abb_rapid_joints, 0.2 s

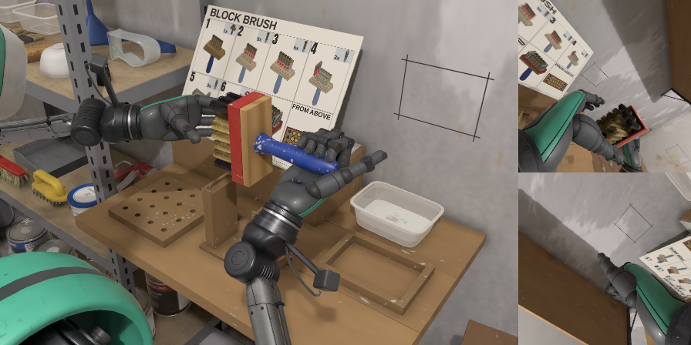R joints 27 39 -37 124 100 51 97, 510 -183 387, 24 -2 97, 97 -5 -24, 0, tips 66 95 79, 22 43 69, 5 43 70, -11 41 69, -28 43 70. L joints 61 61 -56 124 56 -10 110, 498 14 328, 0 -100 0, -100 0 0, 96, tips 15 11 123, 21 -103 125, 4 -105 125, -13 -104 121, -28 -103 103. Torso joints 235. Base. Camera -33 -493 692, 66 54 -53, 63 -78 -1
T_ROB_R: MoveAbsJ [26.6,39.4,-36.5,124.0,100.2,50.8,97.1], vmax, fine, tool0;
T_ROB_R: g_MoveTo 0.0;
T_ROB_R: Set_thumb [66.3,95.0,79.3];
T_ROB_R: Set_index [21.8,43.3,69.3];
T_ROB_R: Set_middle [5.0,42.7,69.7];
T_ROB_R: Set_ring [-11.3,40.9,69.4];
T_ROB_R: Set_little [-28.4,43.5,70.2];
T_ROB_L: MoveAbsJ [60.6,60.6,-56.3,123.6,55.6,-10.1,109.5], vmax, fine, tool0;
T_ROB_L: g_MoveTo 96.0;
T_ROB_L: Set_thumb [15.3,11.4,123.3];
T_ROB_L: Set_index [20.8,-102.9,125.2];
T_ROB_L: Set_middle [4.2,-104.8,125.4];
T_ROB_L: Set_ring [-12.9,-104.0,121.4];
T_ROB_L: Set_little [-28.1,-103.1,103.0];
Set_torso [234.8];
Set_base [0.0,0.0,0.0];

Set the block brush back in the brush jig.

T_ROB_R: MoveAbsJ [28.7,33.0,-40.0,123.0,99.1,51.8,91.3], vmax, fine, tool0;
T_ROB_R: Set_thumb [64.0,95.2,79.9];
T_ROB_R: Set_index [22.0,44.6,66.3];
T_ROB_R: Set_middle [5.0,44.3,66.3];
T_ROB_R: Set_ring [-12.3,40.9,65.4];
T_ROB_R: Set_little [-28.4,43.5,69.5];
T_ROB_L: MoveAbsJ [60.5,60.6,-56.3,123.6,55.6,-10.2,109.6], vmax, fine, tool0;
T_ROB_L: g_MoveTo 92.1;
T_ROB_L: Set_thumb [15.2,7.5,124.9];
T_ROB_L: Set_index [20.9,-98.9,125.8];
T_ROB_L: Set_middle [4.2,-100.0,125.4];
T_ROB_L: Set_ring [-12.9,-98.9,121.3];
T_ROB_L: Set_little [-27.6,-101.7,103.8];
